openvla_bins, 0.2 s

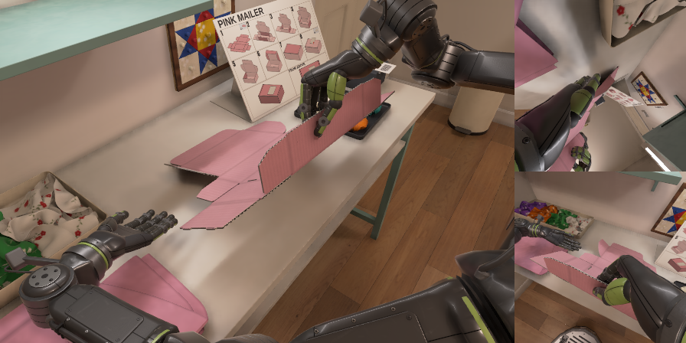R 100 -74 640, -16 97 20, -82 -24 51, 0, tips 16 41 124, 20 54 126, 4 52 125, -12 50 121, -27 49 109. L -213 28 661, 28 -90 33, -19 -39 -90, 29, tips 55 -104 74, 27 -143 97, 4 -153 102, -18 -145 97, -40 -121 88. Base. Camera 596, 0 -77 -64

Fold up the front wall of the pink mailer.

128 128 127 128 121 122 0 128 127 128 128 126 127 128 128 128 128 127 128 127 128 128 128 128 128 128 128 128 77 128 128 128 128 128 128 128 128 128 128 128 128 128 128 128 128 128 128
